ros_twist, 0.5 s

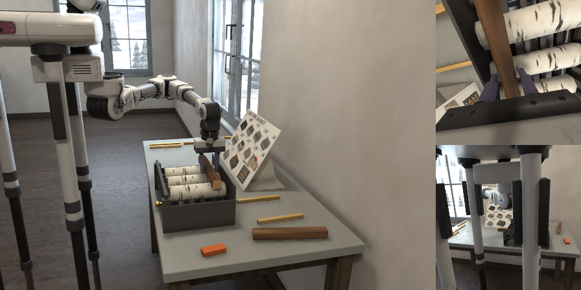R 598 -74 913, -1 0 -100, -100 0 1, 44. Base. Camera 313 -1269 1424, 24 92 -32, 97 -25 2

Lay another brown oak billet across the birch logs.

twist: {linear: {x: 0.095, y: -0.128, z: 0.082}, angular: {x: 0.00, y: -0.01, z: 0.61}}
gripper: {position: 0.044}
cmd_vel: {linear: {x: 0.000, y: 0.000}, angular: {z: 0.000}}
